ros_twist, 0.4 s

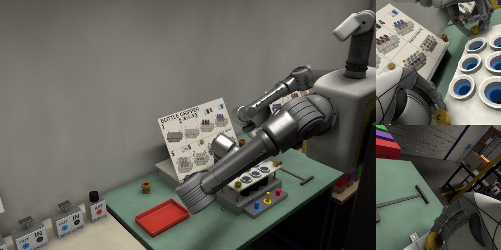R 486 -135 145, 0 0 -100, -89 -46 0, 23, tips 15 30 134, 25 69 135, 7 68 134, -11 43 70. L 490 122 146, 0 0 -100, -75 67 0, 22, tips 15 -30 134, 25 -68 135, 6 -69 135, -11 -44 70. Base. Camera -432 1122 1016, 69 -59 -42, -66 -75 -1

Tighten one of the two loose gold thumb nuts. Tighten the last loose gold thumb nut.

right_twist: {linear: {x: 0.000, y: 0.004, z: 0.000}, angular: {x: 0.00, y: 0.01, z: -1.21}}
right_gripper: {position: 0.003}
right_thumb: {thumb_x: 0.004, thumb_y: 0.024, thumb_z: -0.011}
right_index: {index_x: -0.002, index_y: -0.018, index_z: -0.005}
right_middle: {middle_x: 0.001, middle_y: -0.015, middle_z: -0.003}
right_ring: {ring_x: 0.000, ring_y: 0.000, ring_z: -0.006}
left_twist: {linear: {x: -0.001, y: -0.001, z: 0.001}, angular: {x: 0.00, y: 0.00, z: -0.86}}
left_gripper: {position: 0.006}
left_thumb: {thumb_x: 0.004, thumb_y: -0.025, thumb_z: -0.011}
left_index: {index_x: -0.002, index_y: 0.021, index_z: -0.008}
left_middle: {middle_x: 0.000, middle_y: 0.019, middle_z: -0.006}
left_ring: {ring_x: 0.000, ring_y: 0.000, ring_z: -0.006}
cmd_vel: {linear: {x: 0.000, y: 0.000}, angular: {z: 0.000}}
